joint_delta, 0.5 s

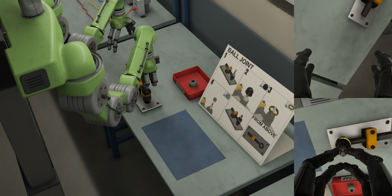R joints -48 31 18 61 126 141 92, 442 202 116, 0 0 -100, 14 99 0, 11, tips 18 -13 146, 18 14 146, -18 5 145, -18 -5 145. L joints 38 -4 77 40 60 -148 47, 442 480 181, 0 0 -100, -91 -42 0, 126, tips 18 74 146, 18 -74 146, -18 -74 147, -18 74 147. Torso joints 803. Base. Camera -70 -1061 1260, 27 69 -67, 90 -43 -8

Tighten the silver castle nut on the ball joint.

R503491486536478529699489t501515493i497477489m500478488r500520488 L500499501501500500501500t500500500i500500500m500501500r500500500 B500500500
